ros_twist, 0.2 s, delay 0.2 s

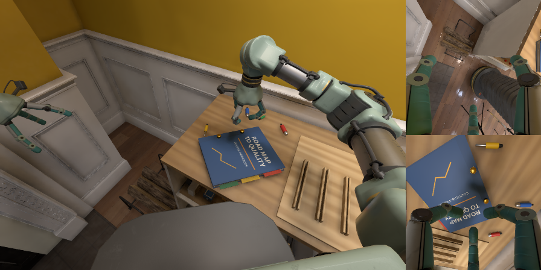R 544 -226 147, 0 0 -100, 67 -75 0, 40, tips 0 -28 133, 24 14 133, -24 14 132. L 577 448 166, 11 -41 -91, 29 -86 42, 142, tips 0 82 147, 71 -41 147, -71 -41 147. Base. Head -9 49. Camera 104 -10 588, 65 -10 -75, -15 -99 0

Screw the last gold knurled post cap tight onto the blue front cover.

finished: true
